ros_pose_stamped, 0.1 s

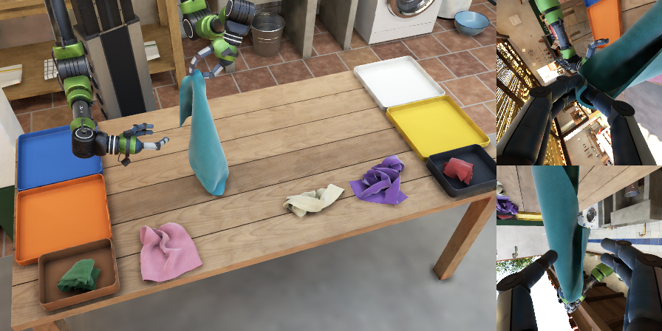R 566 -168 325, -16 93 -34, -98 -18 -3, 59, tips 0 -39 145, 12 38 147, -12 37 147. L 574 -4 506, -19 -89 -41, 54 25 -80, 0, tips 0 8 147, 12 -4 148, -12 -6 148. Base. Camera 1622 -606 1393, -53 41 -74, 62 79 0
right_pose: {position: {x: 0.5655, y: -0.1684, z: 0.3245}, orientation: {x: -0.636, y: 0.517, z: 0.431, w: 0.377}}
right_gripper: {position: 0.0595}
right_thumb: {thumb_x: 0.0000, thumb_y: -0.0390, thumb_z: 0.1453}
right_index: {index_x: 0.0115, index_y: 0.0376, index_z: 0.1465}
right_middle: {middle_x: -0.0115, middle_y: 0.0375, middle_z: 0.1467}
left_pose: {position: {x: 0.5739, y: -0.0040, z: 0.5056}, orientation: {x: 0.289, y: 0.788, z: -0.538, w: 0.078}}
left_gripper: {position: 0.0000}
left_thumb: {thumb_x: 0.0000, thumb_y: 0.0083, thumb_z: 0.1465}
left_index: {index_x: 0.0115, index_y: -0.0039, index_z: 0.1478}
left_middle: {middle_x: -0.0115, middle_y: -0.0056, middle_z: 0.1478}
base: {forward: 0.0000, left: 0.0000, turn_left: 0.000}

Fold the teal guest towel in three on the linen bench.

right_pose: {position: {x: 0.5629, y: -0.1577, z: 0.3218}, orientation: {x: -0.634, y: 0.513, z: 0.436, w: 0.380}}
right_gripper: {position: 0.0504}
right_thumb: {thumb_x: 0.0000, thumb_y: -0.0340, thumb_z: 0.1453}
right_index: {index_x: 0.0115, index_y: 0.0326, index_z: 0.1465}
right_middle: {middle_x: -0.0115, middle_y: 0.0325, middle_z: 0.1467}
left_pose: {position: {x: 0.5737, y: -0.0039, z: 0.5058}, orientation: {x: 0.289, y: 0.788, z: -0.538, w: 0.078}}
left_thumb: {thumb_x: 0.0000, thumb_y: -0.0034, thumb_z: 0.1413}
left_index: {index_x: 0.0115, index_y: 0.0055, index_z: 0.1437}
left_middle: {middle_x: -0.0115, middle_y: 0.0027, middle_z: 0.1442}
base: {forward: 0.0001, left: 0.0000, turn_left: 0.000}
